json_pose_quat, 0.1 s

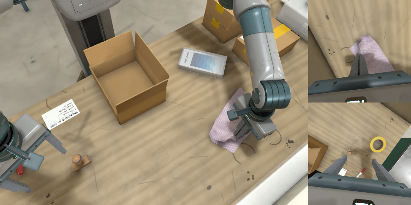R 619 -401 243, 0 0 -100, 34 -94 0, 101. L 803 143 50, 0 0 -100, -99 17 -1, 2. Camera 885 -258 809, -40 27 -88, 57 82 -1
{"right": {"position": [0.619, -0.401, 0.243], "rotation": [0.002, 0.985, 0.174, 0.000], "gripper": 0.101}, "left": {"position": [0.803, 0.143, 0.050], "rotation": [0.001, -0.643, 0.766, -0.003], "gripper": 0.002}}

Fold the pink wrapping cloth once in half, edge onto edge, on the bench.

{"right": {"position": [0.620, -0.401, 0.243]}, "left": {"position": [0.796, 0.142, 0.068], "rotation": [-0.001, -0.643, 0.766, -0.003]}}
